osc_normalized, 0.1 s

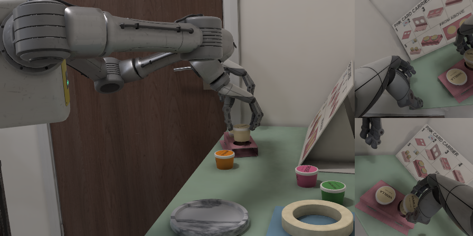R 657 208 887, 0 0 -100, 98 -21 0, 52, tips 13 16 134, 25 83 136, 6 84 135, -11 78 131. L 707 396 932, 0 0 -100, -97 25 0, 73, tips 11 -6 134, 25 -95 136, 7 -96 136, -11 -96 132. Base. Camera 107 -1231 1334, 23 94 -26, 97 -25 -6

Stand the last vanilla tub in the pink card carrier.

[-0.001, -0.006, -0.030, 0.000, 0.000, 0.000, 0.29, 0.000, 0.000, 0.000, 0.000, 0.000, 0.000, 0.000, 0.000, 0.000, 0.000, 0.000, 0.000, 0.000, 0.000, 0.000, 0.000, 0.000, 0.000, -0.41, 0.000, 0.000, 0.000, 0.000, 0.000, 0.000, 0.000, 0.000, 0.000, 0.000, 0.000, 0.000, 0.000, 0.000, 0.000]
